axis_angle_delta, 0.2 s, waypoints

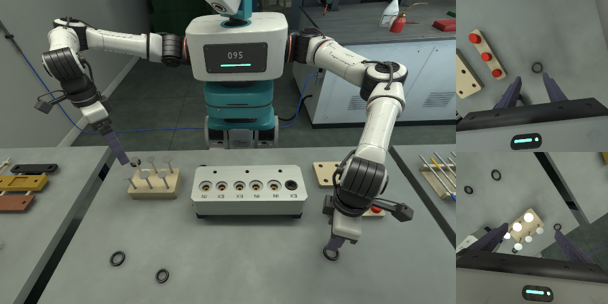R 419 -356 227, 0 0 -100, -71 -71 0, 128. L 588 276 84, -5 8 -100, 96 -27 -7, 59. Base. Camera 861 58 664, -70 -11 -71, -9 99 -7

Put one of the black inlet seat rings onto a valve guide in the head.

left position: 0.9 0.6 -1.5; rotation: -0.22 -0.10 -0.97 8.8
base: 0.0 0.0 0.0
